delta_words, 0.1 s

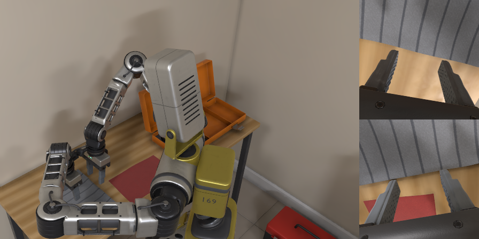R -253 1119 1068, -6 100 -6, -74 0 67, 56. L -328 1120 985, 5 100 6, 74 0 -67, 56. Base. Camera 1208, 4 61 79, 100 -6 0

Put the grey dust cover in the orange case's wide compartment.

R left 2 down 28 away 2 tipaway 1 ccw 1 L right 3 down 28 away 4 ccw 1 B500500500
